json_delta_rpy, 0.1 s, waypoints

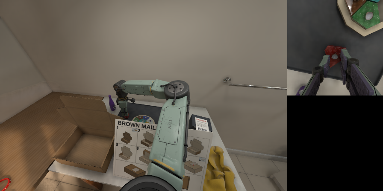R 742 208 791, 0 0 -100, -99 -15 0, 22. Base. Camera 242 9 1361, 79 9 -61, 11 -99 0

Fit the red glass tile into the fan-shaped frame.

{"arm": {"position": {"x": 1.0, "y": 0.6, "z": -6.4}}, "base": {"forward": -0.5, "left": -0.1, "turn_left": 0.0}}
